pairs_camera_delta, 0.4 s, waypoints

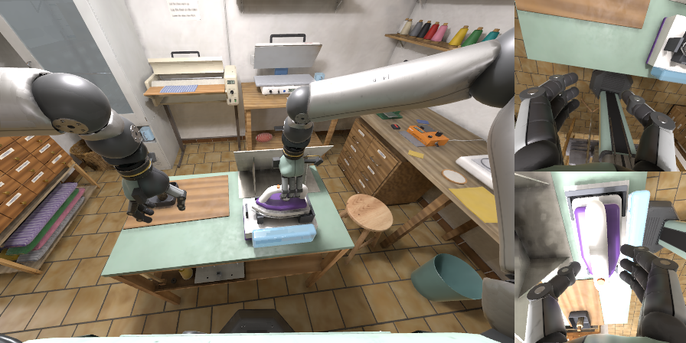R 103 50 607, -1 70 72, 11 71 -69, 59, tips 0 -39 145, 23 38 147, 0 38 147, -23 38 147. L -253 102 470, 0 70 71, 98 -14 13, 64, tips 0 42 145, 23 -40 146, 0 -40 147, -23 -40 147. Base. Camera 706, 0 -70 -71

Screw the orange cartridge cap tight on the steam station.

R: position x=+4 y=-37 z=-40 rotation rx=-0.1 ry=+0.0 rz=+0.0 grip=+35 thumb thumb_x=+0 thumb_y=-19 thumb_z=+0 index index_x=+0 index_y=+19 index_z=+0 middle middle_x=+0 middle_y=+19 middle_z=+0 ring ring_x=+0 ring_y=+19 ring_z=+0 | L: position x=+0 y=+0 z=+0 rotation rx=+0.0 ry=-0.3 rz=+0.0 grip=-1 thumb thumb_x=+0 thumb_y=+0 thumb_z=+0 index index_x=+0 index_y=+1 index_z=-1 middle middle_x=+0 middle_y=+0 middle_z=+0 ring ring_x=+0 ring_y=+0 ring_z=-1 | base forward=+0 left=+0 turn_left=+0.0
